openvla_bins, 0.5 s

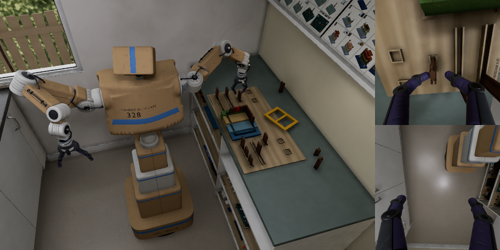R -543 178 1382, 1 69 73, 96 -20 18, 126, tips 0 -74 146, 0 74 147. L 363 -234 2018, 1 69 72, -98 15 -14, 30, tips 0 23 146, 0 -23 146. Base. Camera 1390, -1 -69 -72

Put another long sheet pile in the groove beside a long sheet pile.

128 128 128 128 128 128 255 128 128 128 128 128 128 128 128 128 128 128 128 37 128 122 128 128 133 128 128 128 128
